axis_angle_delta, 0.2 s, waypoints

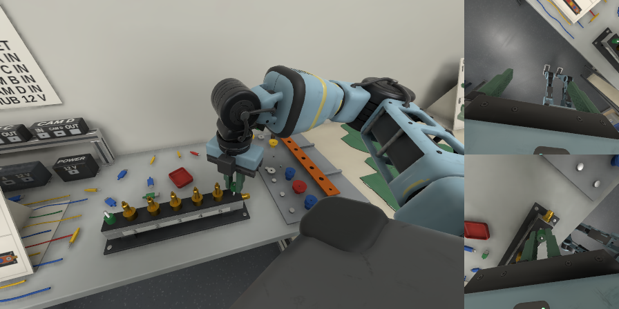R 408 -243 99, -1 0 -100, -93 -38 0, 17. L 399 290 291, 0 0 -100, 0 -100 0, 110. Base. Head -40 40. Camera 191 -54 437, 59 -49 -64, -64 -77 0

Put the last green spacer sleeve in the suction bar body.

right position: 0.0 0.0 -1.6; rotation: 0.89 -0.10 0.44 0.1; gripper: 0.9
left position: 0.0 0.0 0.0
base: 0.0 0.0 0.0
